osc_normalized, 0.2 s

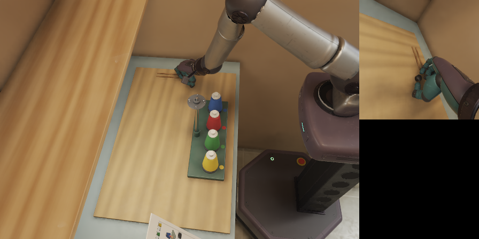R 552 -229 810, 7 -6 -100, 76 -64 9, 15, tips 17 26 106, 17 68 108, 6 44 74, -10 40 66, -22 39 60. Base. Camera 419 578 1758, 11 -54 -83, -99 -13 -5

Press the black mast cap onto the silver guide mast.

[0.000, 0.000, 0.000, 0.000, 0.000, 0.000, 0.83, 0.006, 0.032, 0.000, 0.007, -0.031, 0.000, 0.000, 0.000, 0.000, 0.000, 0.000, 0.000, 0.000, 0.000, 0.000, 0.000, 0.000, 0.000]
